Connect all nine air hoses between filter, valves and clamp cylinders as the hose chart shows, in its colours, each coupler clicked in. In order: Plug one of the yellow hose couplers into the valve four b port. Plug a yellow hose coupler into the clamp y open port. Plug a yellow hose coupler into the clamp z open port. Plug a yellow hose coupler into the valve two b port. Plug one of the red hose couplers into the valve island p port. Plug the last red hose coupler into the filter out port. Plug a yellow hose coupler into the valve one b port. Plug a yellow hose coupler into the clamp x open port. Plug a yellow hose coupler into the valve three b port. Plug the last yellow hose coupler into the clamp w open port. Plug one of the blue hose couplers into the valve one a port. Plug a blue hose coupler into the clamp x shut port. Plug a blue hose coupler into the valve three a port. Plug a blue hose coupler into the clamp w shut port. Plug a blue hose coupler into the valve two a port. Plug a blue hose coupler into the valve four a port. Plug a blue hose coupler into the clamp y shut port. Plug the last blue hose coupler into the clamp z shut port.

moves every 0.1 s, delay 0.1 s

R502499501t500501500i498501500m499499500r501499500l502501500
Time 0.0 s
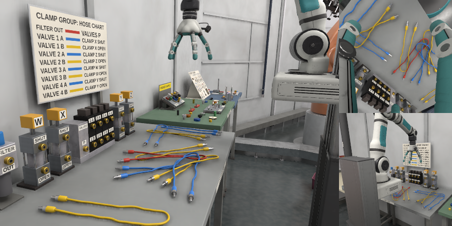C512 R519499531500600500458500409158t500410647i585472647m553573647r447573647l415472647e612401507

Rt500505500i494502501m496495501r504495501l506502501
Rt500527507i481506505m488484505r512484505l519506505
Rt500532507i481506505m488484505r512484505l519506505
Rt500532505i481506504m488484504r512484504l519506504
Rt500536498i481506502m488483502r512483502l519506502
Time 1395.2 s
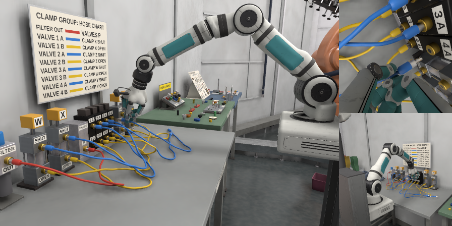C512 R455565518468594512519494598017t500490648i480506593m517523647r494508647l513504624e568467495

R500499501
R499498501
R498498502500500499500
R497499502500499499500
R496499501
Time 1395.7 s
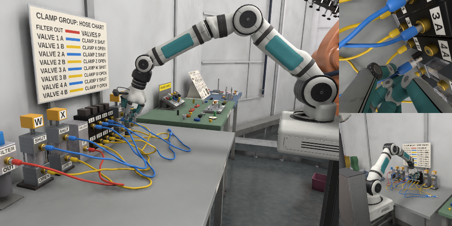C512 R454565518468594512519493598017t500490648i480506593m517523647r494508647l513504624e567468495

R497498501
R498498501
R498499502500499499500
hold
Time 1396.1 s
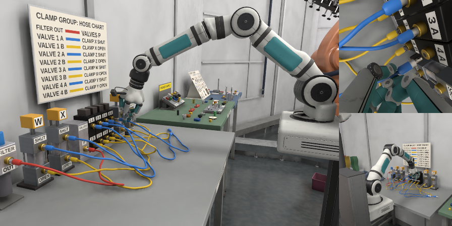C512 R452565519469594512518493598017t500490648i480506593m517523647r494508647l513504624e566470495

hold
hold
hold
hold
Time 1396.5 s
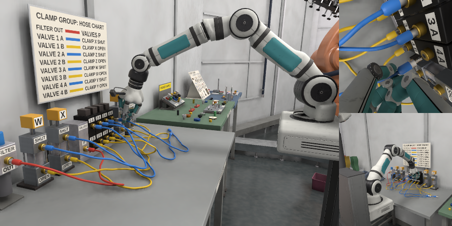C512 R452565519469594512517493598017t500490648i480506593m517523647r494508647l513504624e565470495

R501498500
R500497499
R500497499
R500497499
hold
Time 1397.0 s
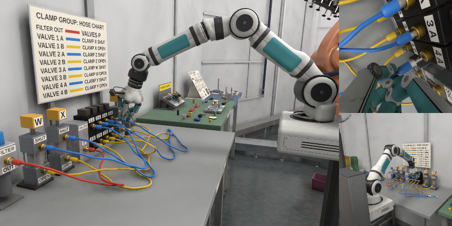C512 R451565518469594512517493598017t500490648i480506593m517523647r494508647l513504624e565470495

R501497500
R501498500
hold
hold
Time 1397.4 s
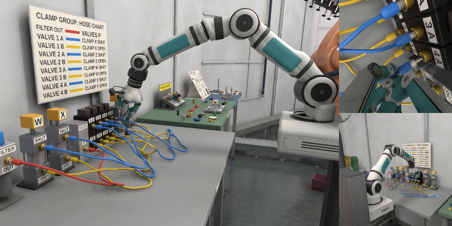C512 R451564518469594512517493598017t500490648i480506593m517523647r494508647l513504624e565470495

hold
hold
hold
hold
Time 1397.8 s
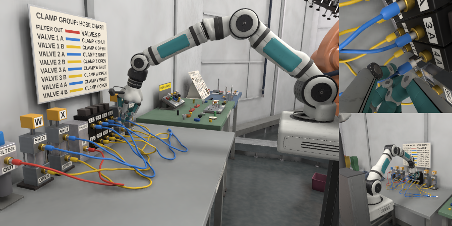C512 R451564518469594512517493598017t500490648i480506593m517523647r494508647l513504624e565470495

hold
R501499501
R500499502
hold
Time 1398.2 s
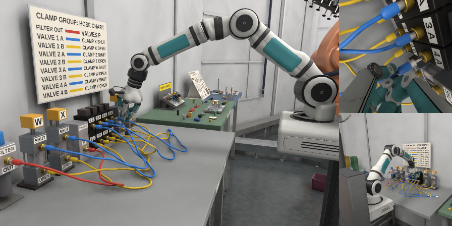C512 R450564518469594512517493598017t500490648i480506593m517523647r494508647l513504624e565471495

R500498501
R499498501
R499499501
hold
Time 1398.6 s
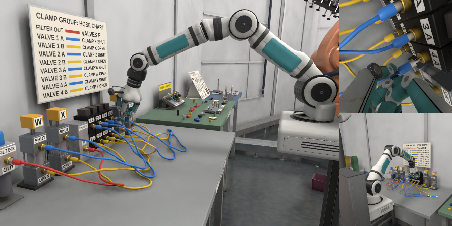C512 R450564519469594512517493598017t500490648i480506593m517523647r494508647l513504624e564471495

R501499501
hold
hold
hold
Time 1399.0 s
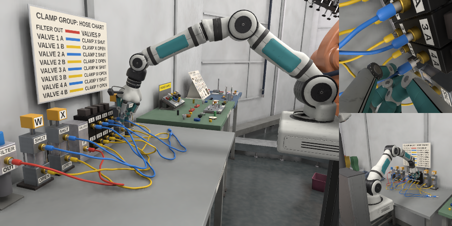C512 R449564519469594512517493598017t500490648i480506593m517523647r494508647l513504624e564471495

hold
R501499501500499501500
R501499501500497502500
R502499501500495502500
R501498501500495502500
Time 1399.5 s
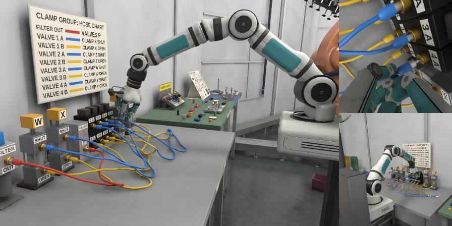C512 R449564519467594511514493599017t500490648i480506593m517523647r494508647l513504624e565471496

R501498501500495502500
R501499501501495502500
R501499501501495502500
R501499501500495502500
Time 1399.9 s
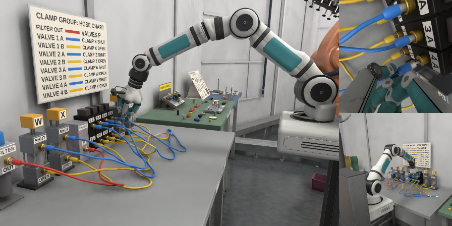C512 R449564519464593509506492600017t500490648i480506593m517523647r494508647l513504624e566470496

R501499501500496501500
R500499501
hold
hold
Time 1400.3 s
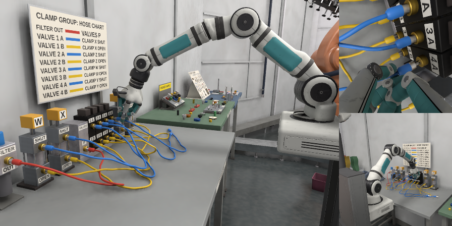C512 R449564519463593508502492600017t500490648i480506593m517523647r494508647l513504624e566469496

Rr503497498
hold
hold
hold
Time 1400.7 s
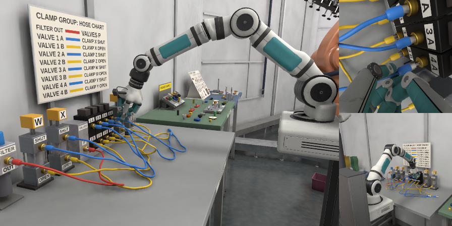C512 R449564519463593508502492600017t500489648i480506593m517523647r494507647l513504624e566470496

Rt500504498
Rt500505497
R500499501
R500499502
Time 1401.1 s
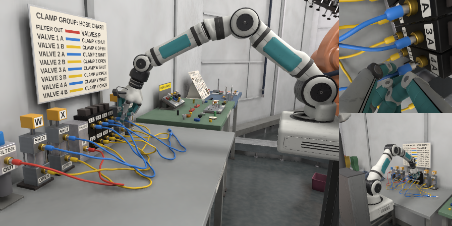C512 R449564519463593508502492600017t500489648i480506593m517523647r494507647l513504624e566470496

R499499502
R499498502
R499498502
R499498502
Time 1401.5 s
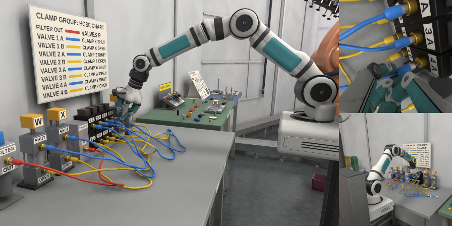C512 R449565520463593508502492600016t500489648i480506593m517523647r494507647l513504624e566470497

R499498502
hold
hold
R498498502
hold
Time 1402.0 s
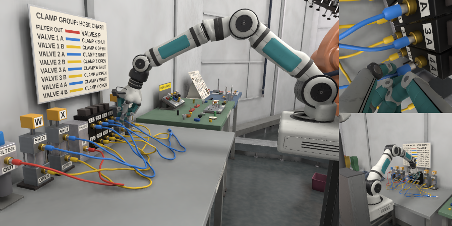C512 R448565520463593508502492600016t500489648i480506593m517523647r494507647l513504624e565471497

R497498502t500510494
R497498502t500511493
R497499502t500513492r505496497
R498498502t500514491r507493496
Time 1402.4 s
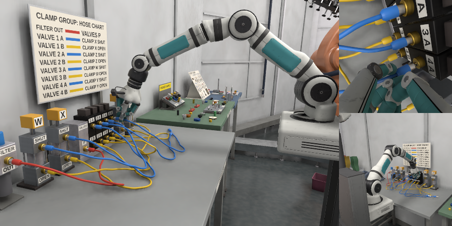C512 R447565520463593508502493600016t500491646i480506593m517523647r494508647l513504624e565472497

R498497502t500515490r508490494
Rt500515490r509488492
Rt500516489r510486490
Rt500517489r509485489
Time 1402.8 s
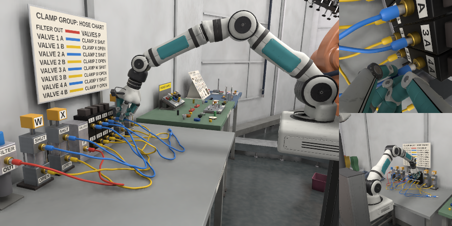C512 R447565520463593508502493600015t500492646i480506593m517523647r495509648l513504624e564472497

hold
hold
hold
hold
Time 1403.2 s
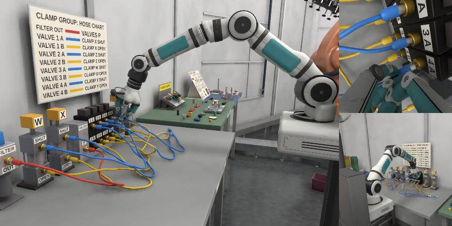C512 R447565520464593508502493600014t500493646i480506593m517523647r495508647l513504624e564472497

hold
R497496503
R496496503
R495496503
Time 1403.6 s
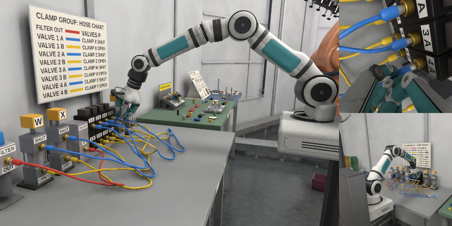C512 R447565520464593508502493600014t500493646i480506593m517523647r495509647l513504624e564472497

R494496503t500502497r503493497
R493495503t500500498r504490495
R493495503t500500498r506487492
Rt500505496r512488490
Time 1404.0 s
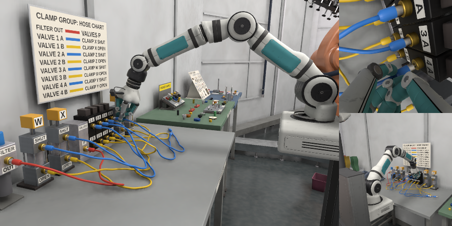C512 R446565520464593508502493600017t500489646i480506593m517523647r491505647l513504624e563473497

R497496502t500512493r517491490
Rt500518489r520493489
hold
Rt500513493r508498496
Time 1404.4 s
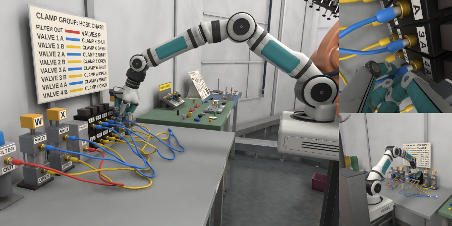C512 R446565520464593508502493600016t500490646i480506593m517523647r491506647l513504624e563473497

Rt500520488r513496493
Rt500523486r517495491
Rt500524484r520492489
Rt500522485
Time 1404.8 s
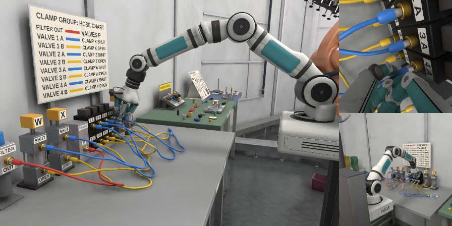C512 R446565520464593507502493600016t500493645i480506593m517523647r491509648l513504624e563473497

Rt500520487m500499499
hold
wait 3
R495496506
R494496507
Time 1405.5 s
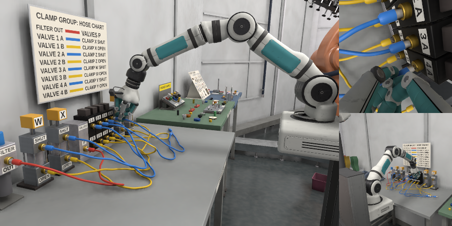C512 R446565519464593507502493600016t500496646i480506593m517524647r492511649l513504624e563473497

hold
R493496507
hold
hold
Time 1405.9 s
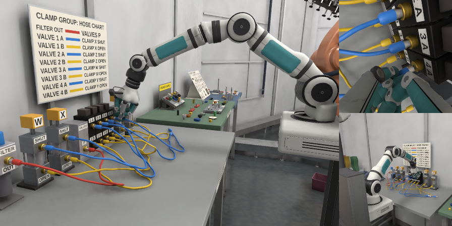C512 R446565520464593507502493600016t500496646i480506593m517524647r492511649l513504624e563474497

hold
hold
hold
hold
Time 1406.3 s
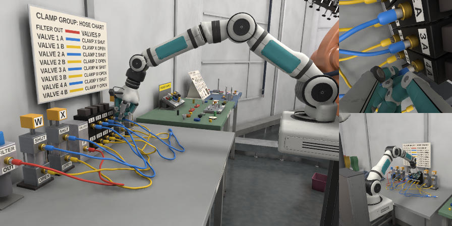C512 R446565520464593507502493600016t500496646i480506593m517524647r492511649l513504624e563474497

hold
hold
hold
hold
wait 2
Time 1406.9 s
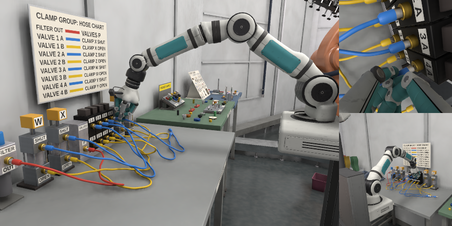C512 R446565520464593507502493600016t500496646i480506593m517524647r492511649l513504624e563474497

hold
hold
hold
hold
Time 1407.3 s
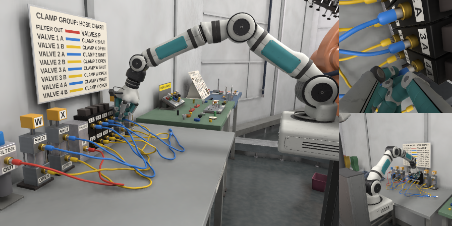C512 R446565520464593507502493600016t500496646i480506593m517524647r492511649l513504624e563474497

hold
hold
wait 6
R493496507
hold
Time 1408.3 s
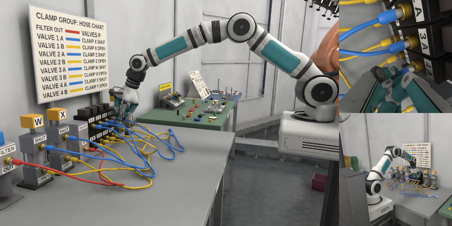C512 R446565520464593507502493600016t500496646i480506593m517524647r492511649l513504624e563474497

hold
hold
hold
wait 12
R492496506
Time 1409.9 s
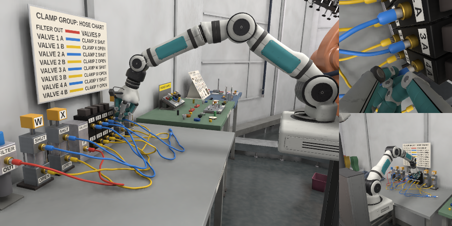C512 R446565520464593507502493600016t500496646i480506593m517524647r492511649l513504624e563474497

R492496505
R492496504
hold
hold
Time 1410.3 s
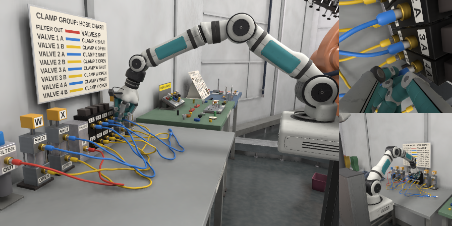C512 R445565520464593507502493600016t500496646i480506593m517525647r492512649l513504624e562474497

hold
R497495503
R499495503
R500495502
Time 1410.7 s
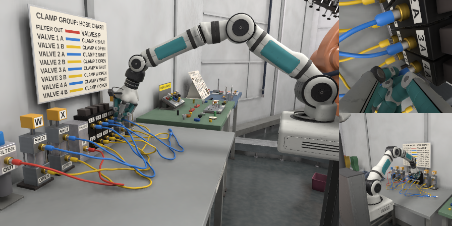C512 R445565520464593507502493600016t500496646i480506593m517525647r492512649l513504624e563474497

R501495502
R502495501
R504495501
R505495501t500498499m499497500
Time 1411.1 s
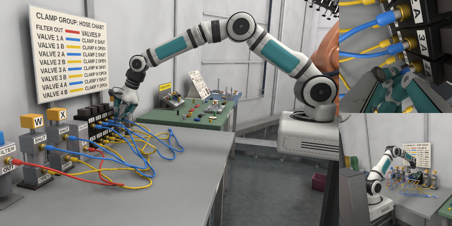C512 R445565519463593508502493600016t500497645i480506593m518525647r493512649l513504624e563473497

R505495501t500493501m498495499
R506496500t500489502m497493499r517488488
R505495499t500497499m497493498r515490489
R503495498t500507496m497496499r514492490
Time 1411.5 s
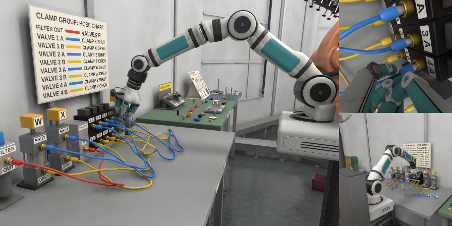C512 R447565520463593508502493600015t500489646i480506593m516520646r501510646l513504624e565471497

Rt500510495m499499499r514492490
Rt500508497m501503500r514492489
Rm502506500r515492489
Rm503507500r516491488
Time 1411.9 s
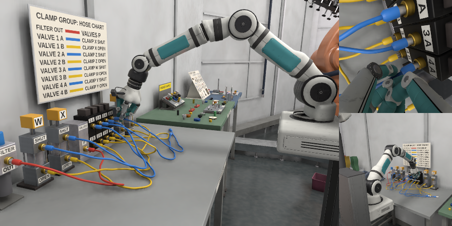C512 R448565519463593508502492600015t500493646i480506593m516522646r502512646l513504624e565471497

Rm503504501r516491488
Rt500505497m501500501
Rm499497500r517491488
Rr517492488
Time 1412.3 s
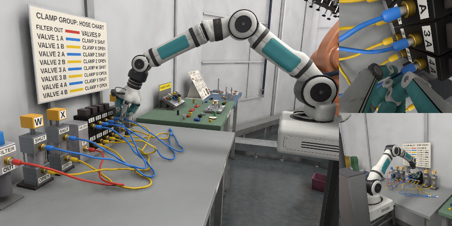C512 R448565519463593508502492600017t500493646i480506593m518525647r502512646l513504624e565471497

hold
hold
Rt500500499r510496493
Rt500492501r495507501
